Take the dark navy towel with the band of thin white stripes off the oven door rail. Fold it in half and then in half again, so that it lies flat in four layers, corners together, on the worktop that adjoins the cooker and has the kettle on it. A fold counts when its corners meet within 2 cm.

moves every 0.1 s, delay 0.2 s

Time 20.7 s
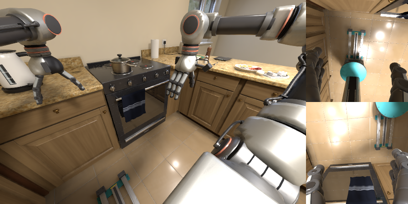C534 R536553357500600500424500435126t500425645i523574647m500574647r477574647e609499318 L403553348500600500576500565126t500576645i523426647m500426647r477426647e416513265 E460534

hold
E509502
E533508
E566515
E598522
E622528
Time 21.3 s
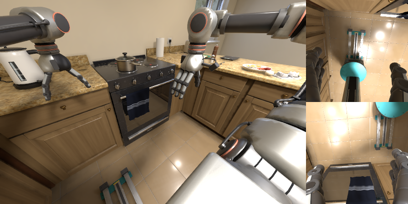C535 R545552355500600500420500440126t500425645i523574647m500574647r477574647e615499310 L412552355500600500580500559126t500576645i523426647m500426647r477426647e419512272 E464535

E631530
E626529
E606524
E573517
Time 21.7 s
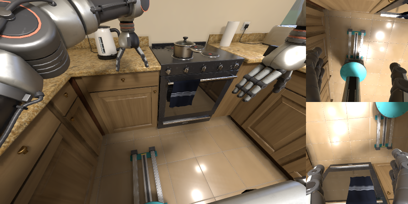C542 R601550319500600500401500488126t500425645i523574647m500574647r477574647e640497245 L485550384500600500599500512126t500576645i523426647m500426647r477426647e450510309 E493542

hold
hold
hold
hold
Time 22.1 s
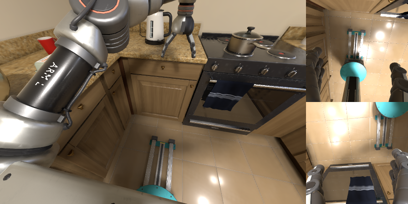C546 R623549285500600500402500519126t500425645i523574647m500574647r477574647e638495203 L534549383500600500598500481126t500576645i523426647m500426647r477426647e477509322 E511546

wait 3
R500499500 L500499500
R500495500e500495500 L500495500e500495500
R500490500e500490500 L500490500e500490500
R500486500e500485500 L500486500e499485500
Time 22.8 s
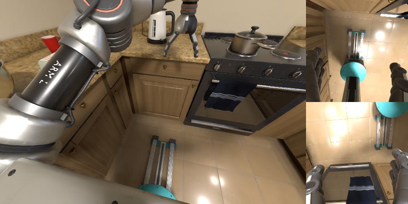C546 R624548284500600500402500520126t500425645i523574647m500574647r477574647e638495202 L535549383500600500598500480126t500576645i523426647m500426647r477426647e478509322 E512546

R500482500e500482500 L500482500e500482500
R500477500e499479500 L500477500e502480499
R500475500e499478500 L500475500e504480498
R500476500e499478500 L500476500e503480499
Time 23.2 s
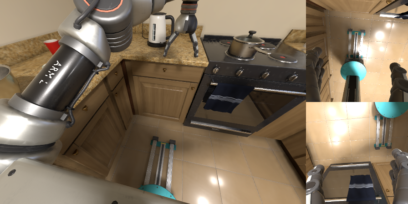C546 R624548284500600500402500520126t500425645i523574647m500574647r477574647e638496201 L535548383500600500598500480126t500576645i523426647m500426647r477426647e478510322 E512546

R500479500e500479500 L500479500e501479500
R500480500e500480500 L500480500e500479500
R500480500e500480500 L500480500e500480500
R500481500e500480500 L500481500e500481500
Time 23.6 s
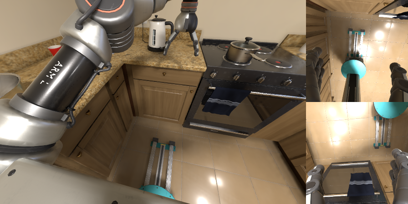C546 R624547284500600500402500520126t500425645i523574647m500574647r477574647e637496202 L535547383500600500598500480126t500576645i523426647m500426647r477426647e479510321 E512546

R500482500e500481500 L500482500e499481501
R500480500e500481500 L500480500e500481500
R500480500e500481500 L500480500e501481500
R500481500e500481500 L501481500e500481500
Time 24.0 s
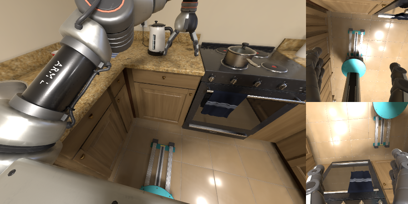C546 R624547284500600500402500520126t500425645i523574647m500574647r477574647e637496202 L535547383500600500598500480126t500576645i523426647m500426647r477426647e479510321 E512546

R500481500e500480500 L501480500e500480500
R500479500e500479500 L500479500e500479500
R500480500e500480500 L500481500e499479500
R500481500e500480500 L500481500e499480500
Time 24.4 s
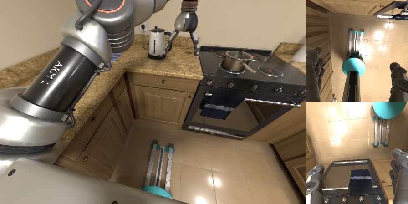C546 R624547284500600500402500520126t500425645i523574647m500574647r477574647e637496201 L535547383500600500598500480126t500576645i523426647m500426647r477426647e479510321 E512546

R500481500e500480500 L500480500e499480500
R500480500e500480500 L500480500e500480500
R500480500e500480500 L500480500e500480500
R500479500e500480500 L500479500e500480500
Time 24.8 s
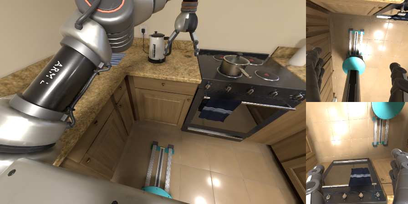C546 R624547284500600500402500520126t500425645i523574647m500574647r477574647e637495201 L535547383500600500598500480126t500576645i523426647m500426647r477426647e479509321 E512546

R500480500e500480500 L500480500e500480500
R500481500e501481500 L500482500e499480500
R500484500e501481500 L500484500e498480501
R500488500e502483500 L500487500e496481502
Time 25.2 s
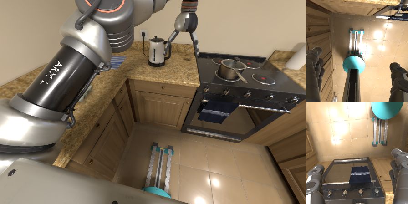C546 R624547284500600500402500520126t500425645i523574647m500574647r477574647e637496201 L535547383500600500598500480126t500576645i523426647m500426647r477426647e479510321 E512546

R500493500e502490500 L500492500e497488502
R500497500
hold
hold
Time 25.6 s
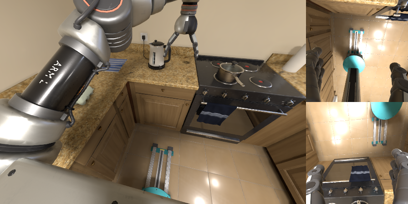C546 R624549284500600500402500520126t500425645i523574647m500574647r477574647e638496202 L535549383500600500598500480126t500576645i523426647m500426647r477426647e478509322 E512546

hold
hold
B503500498
B511500493
B521500486
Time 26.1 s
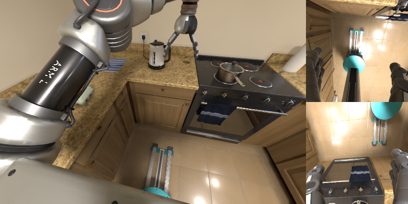C546 R624549284500600500402500520126t500425645i523574647m500574647r477574647e638495202 L535549383500600500598500480126t500576645i523426647m500426647r477426647e478509322 E512546

B531500479
B540501474
B548502469
B555503464
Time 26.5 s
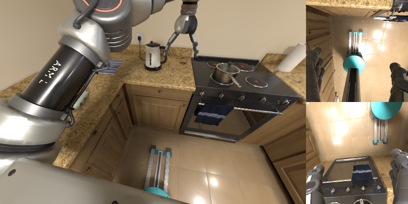C546 R624548284500600500402500520126t500425645i523574647m500574647r477574647e638496202 L535548383500600500598500480126t500576645i523426647m500426647r477426647e478509323 E512546

L500501501 B560505461
B564507458
B566509457
B566512456
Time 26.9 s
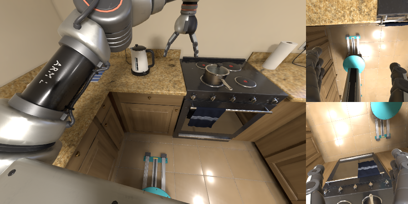C546 R624549284500600500402500520126t500425645i523574647m500574647r477574647e638496202 L535549383500600500598500480126t500576645i523426647m500426647r477426647e478509322 E512546

B565514457
B562515459
B557516461
B551516464
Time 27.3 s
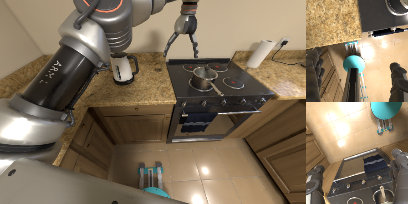C546 R624549284500600500402500520126t500425645i523574647m500574647r477574647e638496201 L535549383500600500598500480126t500576645i523426647m500426647r477426647e478509322 E512546

B544515469
B536514474
B528512480
B520508486
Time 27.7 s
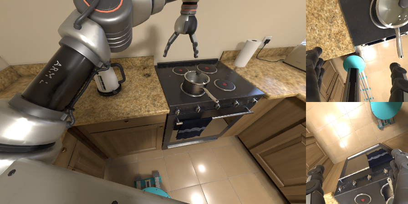C546 R624549284500600500402500520126t500425645i523574647m500574647r477574647e638495201 L535549383500600500598500480126t500576645i523426647m500426647r477426647e478509321 E512546

B510504493
hold
hold
hold
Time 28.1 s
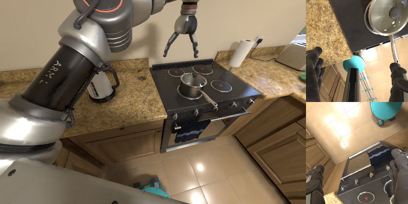C546 R624549284500600500402500520126t500425645i523574647m500574647r477574647e638495201 L535549383500600500598500480126t500576645i523426647m500426647r477426647e478509321 E512546

hold
hold
hold
Li500495498r500495498
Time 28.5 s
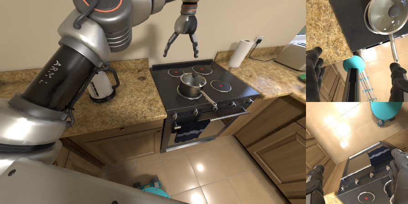C546 R624549284500600500402500520126t500425645i523574647m500574647r477574647e638495202 L535549383500600500598500480126t500576645i523426647m500426647r477426647e478509323 E512546

Li500487494r500487494
Li500477487r500477487
hold
Li500485489r500485489
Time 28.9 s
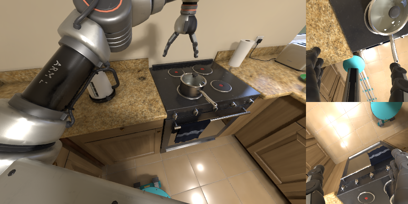C546 R624549284500600500402500520126t500425645i523574647m500574647r477574647e638495202 L535549383500600500598500480126t500576645i523421645m500426647r477421645e478509322 E512546

Li500491493r500491493
hold
hold
hold
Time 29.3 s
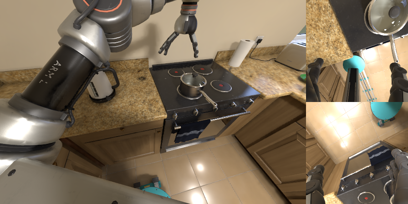C546 R624549284500600500402500520126t500425645i523574647m500574647r477574647e638495201 L535549383500600500598500480126t500576645i523400631m500426647r477400631e478509322 E512546

Ri500505498r500505498
Ri500514493r500514493
Ri500523487r500523487
hold
Ri500513491r500513491
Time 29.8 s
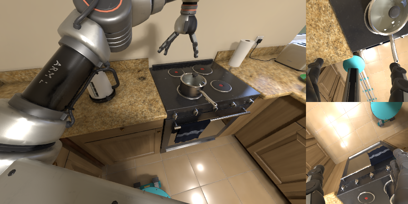C546 R624549284500600500402500520126t500425645i523579645m500574647r477579645e638495201 L535549383500600500598500480126t500576645i523397629m500426647r477397629e478509322 E512546

Ri500509493r500509493
hold
hold
hold
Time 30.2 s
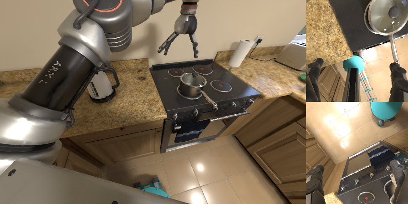C546 R624549284500600500402500520126t500424645i523599632m500574647r477599632e638495202 L535549383500600500598500480126t500576645i523397629m500426647r477397629e478509322 E512546

L500500500500501500500
L501501500501503500500
L503501500502505500500
L504502501502507500500
L506503501502510500500
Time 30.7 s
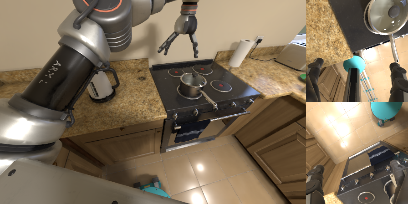C546 R624549284500600500402500520126t500424645i523603629m500574647r477603629e638495201 L535549383500600500598500479126t500576645i523397629m500426647r477397629e477509322 E512546

L507503501504514501500
L508503501505517501500
L510504501505519501500
L511505501506522501500
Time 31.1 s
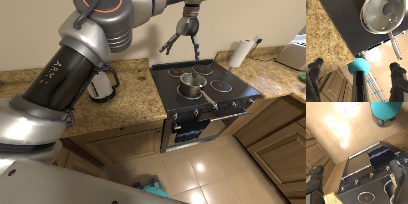C546 R624549284500600500402500520126t500424645i523603629m500574647r477603629e638495201 L537550383500600504594502466126t500576645i523397629m500426647r477397629e477509322 E512546

L513505501507525502500e499498499
L515505500507527503500e501498497
L517505499508530503500e500498499
L519505498509533503500e497499501
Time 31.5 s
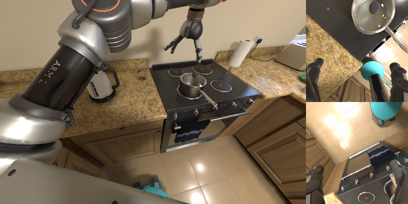C546 R624549284500600500402500520126t500424645i523603629m500574647r477603629e638495201 L543552384500599514575509435126t500576645i523397629m500426647r477397629e477509322 E512546

L520505497509535504500e498499501
L522505495510537506500e498500500
L524505493511540506500e498499501
L527504490512543507500e497499501
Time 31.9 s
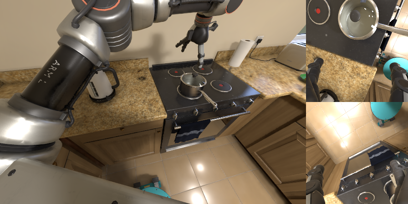C546 R624549284500600500402500520126t500424645i523603629m500574647r477603629e638495202 L551554383504597525535522409126t500576645i523397629m500426647r477397629e477509322 E512546

L528503487514545508500e497499502
L530504483515546509500e498499501
L531503480516548510500e498499500
L532503476517550511500e498499500
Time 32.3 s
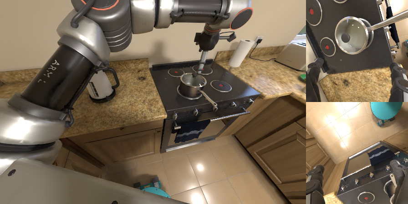C546 R624549284500600500402500520126t500424645i523603629m500574647r477603629e638495202 L563556380513592538471540413126t500576645i523397629m500426647r477397629e477509322 E512546

L533503471518551511500e498500501
L533502465520552511500e497500501
L532502460522554512500e497500501
L531502454524555512500e498500501
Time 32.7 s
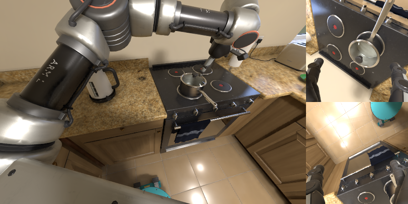C546 R624549284500600500402500520126t500424645i523603629m500574647r477603629e638495201 L575557371527586544420546460126t500576645i523397629m500426647r477397629e477508322 E512546

L529503449526555510500e497500502
L526503443527555509500
L522502437529556508500
L520502430532558504500
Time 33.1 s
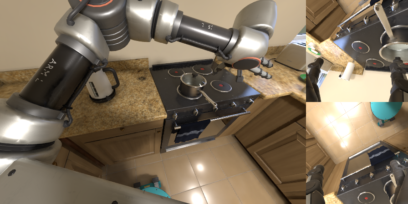C546 R624549284500600500402500520126t500424645i523603629m500574647r477603629e638495202 L590558352548577542416527547126t500576645i523397629m500426647r477397629e476508322 E512546

L517501427530557494500
L509500440516544484500e484523520
L500501460497526480500e479532525
L492503474482515481500e477540527
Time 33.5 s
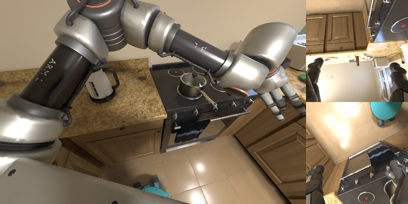C546 R624549284500600500402500520126t500424645i523603629m500574647r477603629e638495202 L601558319575564519492480598126t500576645i523397629m500426647r477397629e474509324 E512546

L486505477473512485500e476544526
L481508477469511490500e477545522
L477511478468511495500e479546518
L474514477470512500500e481542514
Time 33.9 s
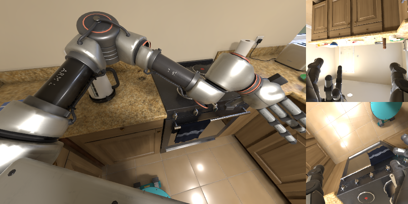C546 R624549284500600500402500520126t500424645i523603629m500574647r477603629e638495201 L600558304589544490515491598126t500576645i523397629m500426647r477397629e465524334 E512546

L474513475475514504500e486532509
L475510471482517508500e495521504
L478507469491519512500e503504500
L481508469501520516500e514488495
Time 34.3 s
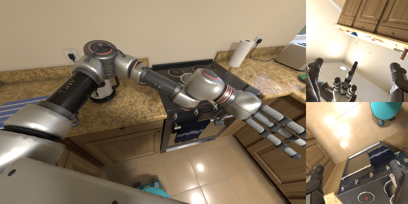C546 R624549284500600500402500520126t500424645i523603629m500574647r477603629e638496201 L589563291586527456534535587126t500576645i523397629m500426647r477397629e458540340 E512546

L483511475509518520500e519478492
L484516487514514524500e523473489
L484520501518508526500e523472487
L485521513521502526500e522473486
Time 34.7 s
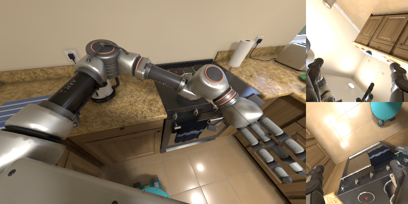C546 R624548284500600500402500520126t500424645i523603629m500574647r477603629e638495201 L579567277563543435547545576126t500576645i523397629m500426647r477397629e462537339 E512546

L487520523522497526500e520475486
L489516531523492524500e519476485
L491511536524488522500e518478485
L492505538524485519500e517480485
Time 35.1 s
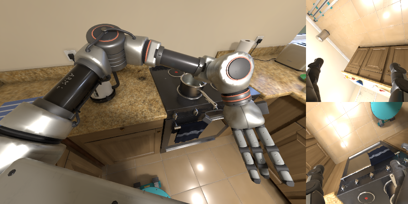C546 R624549284500600500402500520126t500424645i523603629m500574647r477603629e638495202 L571577281536579450535538585126t500576645i523397629m500426647r477397629e470527334 E512546

L493500539523483516500e515481485
L493495538521483513500e513483486
L494492535519484510500e512485487
L495490531518484508500e510488489
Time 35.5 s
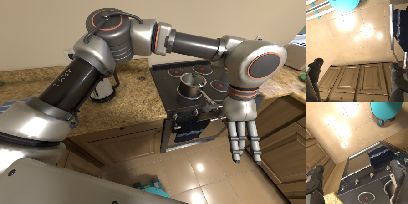C546 R624549284500600500402500520126t500424645i523603629m500574647r477603629e638495202 L567581298517597486510513599126t500576645i523397629m500426647r477397629e476519328 E512546

L496489526516485506500e509490490
L497489521513487504500e508491491
L497491516511490503500e506493493
L498493512508493502500e504495495
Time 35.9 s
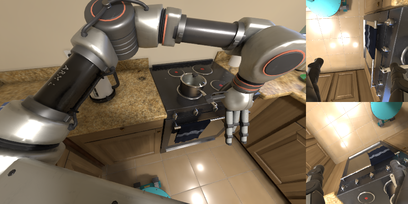C546 R624549284500600500402500520126t500424645i523603629m500574647r477603629e638495202 L563577312505599514488487598126t500576645i523397629m500426647r477397629e480514324 E512546

L499495508505495501500e503497496
hold
hold
L500500500
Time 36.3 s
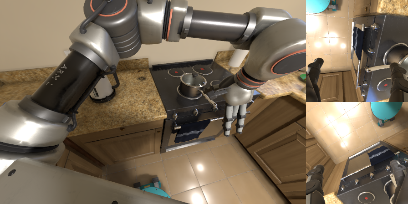C546 R624549284500600500402500520126t500424645i523603629m500574647r477603629e638495202 L562574317499597526477475594126t500576645i523397629m500426647r477397629e482512322 E512546

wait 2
R501500500
R504501499501499501500
R508502497503497502500e505510492
R512504496504496503500e507514488
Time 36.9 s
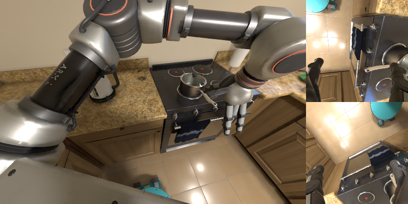C546 R624548284500600500402500520126t500424645i523603629m500574647r477603629e638495201 L562573318499597526477474594126t500576645i523397629m500426647r477397629e482512321 E512546

R514506495504495504500e509518487
R516509495505493505500e511523486
R517511496507491505500e512528485
R517514497508489506500e514533486
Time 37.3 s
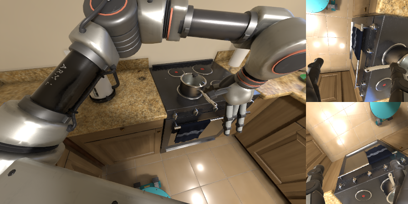C546 R628550283496600504401496515126t500424645i523603629m500574647r477603629e641502197 L562574318499597526477474594126t500576645i523397629m500426647r477397629e482512321 E512546

R516518499508487506500e515537490
R514521503509485506500e516541494
R511523508510483505500e516543499
R507525514510480504500e516542506
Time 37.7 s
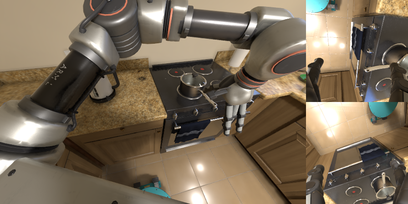C546 R636556281484598515401485496126t500424645i523603629m500574647r477603629e647516191 L562574318499597526477474594126t500576645i523397629m500426647r477397629e482512322 E512546

R501525519511478503500e516543514
R496524524511476502500e515540519
R491522528511474501500e514536527
R486520532511473499500e513532532
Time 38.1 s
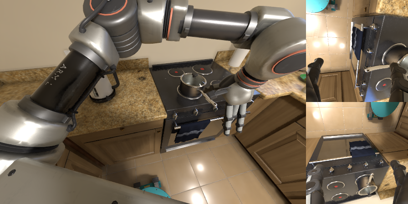C546 R638567287471593524409480464126t500424645i523603629m500574647r477603629e654536193 L562574318499597526477474594126t500576645i523397629m500426647r477397629e482512321 E512546

R482516535512473497500e511524536
R479511536512472495500e508518539
R478507535511472493500e506511541 Le500500500
R477504533510473492500e502505540
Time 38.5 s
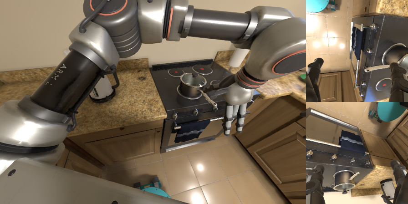C546 R632575301461589525431490428126t500424645i523603629m500574647r477603629e659549207 L562574318499597526477474594126t500576645i523397629m500426647r477397629e482512321 E512546

R477500532510473491500e501497540 L500500500e500500500
R478499529509476490500e499492536
R481496526508478490500e497489532
R484495521507480490500e496486529
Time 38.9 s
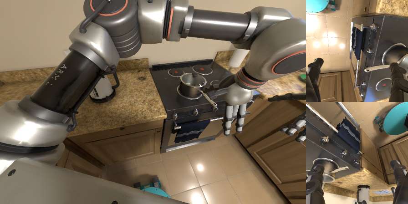C546 R622578315461589522467509406126t500424645i523603629m500574647r477603629e661552225 L562574318499597526477474594126t500576645i523397629m500426647r477397629e482512321 E512546

R487494518506483490500e496486524
R489494515505486491500e496487520
R492495512504489492500e496486515
R494496508503491494500e497490510
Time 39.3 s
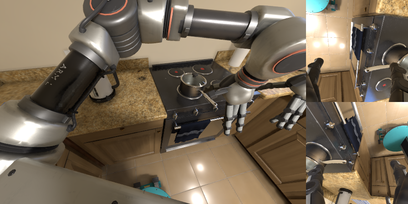C546 R615575325468593521500522402126t500424645i523603629m500574647r477603629e660546238 L562573318499597526477474594126t500576645i523397629m500426647r477397629e482511321 E512546

R496497505502494496500e498493506
R498498503
hold
R500500500500500500500
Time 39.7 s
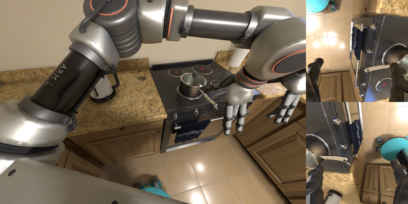C546 R613574329474594521516525405126t500424645i523603629m500574647r477603629e658541243 L562573318499597526477474594126t500576645i523397629m500426647r477397629e482512321 E512546

hold
hold
R500509500t500504500m500496500 L500509501t500496500m500504500
R500519501t500509500m500491500 L500519501t500491500m500510500
R499530502t500512500m500489500 L501530502t500488500m500512500
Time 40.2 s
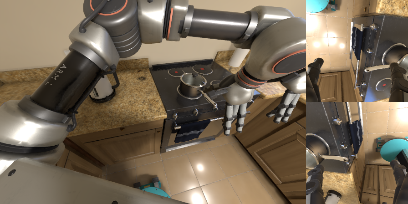C546 R612574330475594521517525405126t500425645i523603629m500574647r477603629e658541244 L562574318499597526477474594126t500575645i523397629m500426647r477397629e482512321 E512546

R498540503t500510499m500489499 L501540504t500489500m500511500
R498548504t500508499m500489499 L501547505t500492500m500511500
R498551505t500507500m500489500 L501551506t500494500m500511500
R497551508t500506500m500488500 L499552508t500494500m500511500
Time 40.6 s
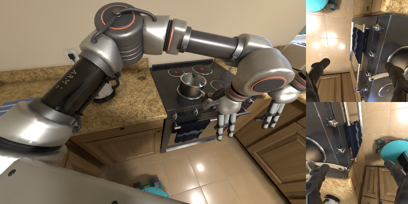C546 R612589331475595521517525405105t500437645i523603629m500560647r477603629e659545243 L563589319499597526477474594105t500563646i523397629m500440647r477397629e483518324 E512546

R496551511t500507500m500487500e498509510 L498551512t500493499m500511499
R495550517t500507500m500488500 L497549518t500493499m500511500
R495548522t500508500m500488500 L495548522t500492499m500512500
R495547525t500509500m500488500 L494547525t500492500m500512500
